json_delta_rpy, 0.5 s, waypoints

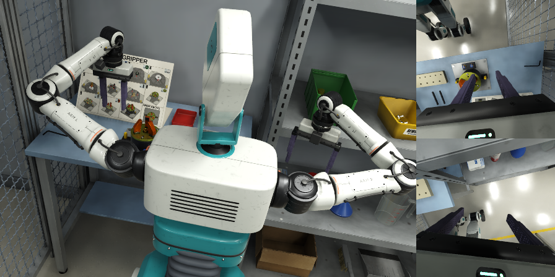R 349 -320 182, 0 0 -100, -34 -94 0, 128. L 419 408 241, 0 0 -100, -1 100 0, 60. Base. Camera -704 -26 969, 81 5 -58, 15 -98 12

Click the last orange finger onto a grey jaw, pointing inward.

{"done": true}
